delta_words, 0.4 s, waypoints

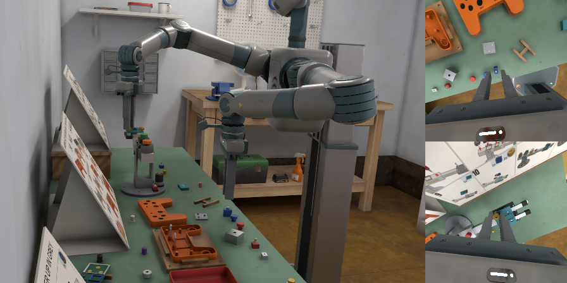R -293 334 1636, 0 100 0, 31 0 95, 19. L 70 431 1226, 0 100 0, -13 0 99, 29. Base. Camera 503, 1 22 97, 100 -6 0

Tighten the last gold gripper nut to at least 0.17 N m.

R right 1 cw 63 close 19 L right 0 B500500500
